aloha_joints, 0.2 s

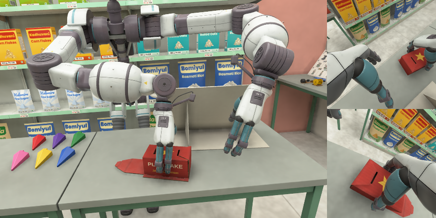R joints 92 4 -95 85 48 -89 98, 671 208 56, -20 0 -98, 95 -25 -20, 95, tips 21 -2 154, 30 113 155, 5 113 155. L joints 114 63 -113 82 117 -55 -5, 715 417 157, -41 -22 -88, -88 36 32, 119, tips 21 14 152, 30 -130 153, 6 -131 155. Torso joints 503. Base. Camera 1286 174 463, -94 4 -34, 7 100 -6
[1.996, 1.095, -1.967, 1.428, 2.049, -0.961, -0.082, 1.00, 0.021, 0.014, 0.152, 0.030, -0.130, 0.153, 0.006, -0.131, 0.155, 1.611, 0.076, -1.651, 1.476, 0.836, -1.545, 1.703, 0.80, 0.021, -0.002, 0.154, 0.030, 0.113, 0.155, 0.005, 0.113, 0.155, 0.503, 0.000, 0.000, 0.000]

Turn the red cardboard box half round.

[1.997, 1.095, -1.967, 1.428, 2.049, -0.961, -0.082, 1.00, 0.021, 0.014, 0.152, 0.030, -0.130, 0.153, 0.006, -0.131, 0.155, 1.611, 0.077, -1.651, 1.476, 0.836, -1.544, 1.703, 0.96, 0.021, -0.013, 0.152, 0.030, 0.124, 0.155, 0.005, 0.127, 0.155, 0.503, 0.000, 0.000, 0.000]
